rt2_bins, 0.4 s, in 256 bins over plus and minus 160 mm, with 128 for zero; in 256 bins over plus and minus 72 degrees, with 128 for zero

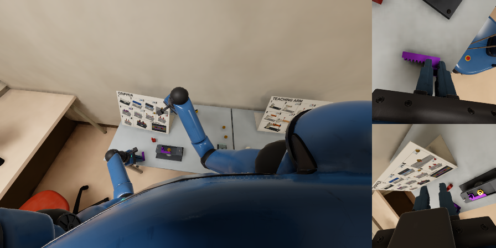R 538 -50 367, 44 16 -88, -70 -55 -45, 21. L 403 241 32, 1 -44 -90, -100 -3 0, 11. Base. Head -16 60. Camera 94 -18 948, 48 -13 -87, -27 -96 0

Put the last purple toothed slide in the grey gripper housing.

0 128 128 128 128 128 128 198 128 127 148 129 126 126 254 128 128 128 128 128
